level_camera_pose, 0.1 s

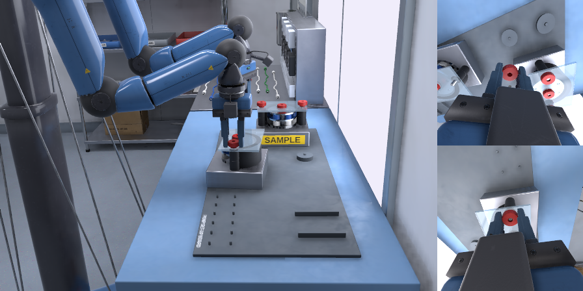R 18 425 1105, 0 100 0, -99 0 14, 29. L 54 400 1384, 0 100 0, 58 0 81, 29. Base. Camera 560, -2 37 93, 100 5 0
R504606526500600500401500514029 L514600596500600500558500581029 B500500500

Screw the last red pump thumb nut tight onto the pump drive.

R504606526500600500401500515044 L514600596500600500558500581019
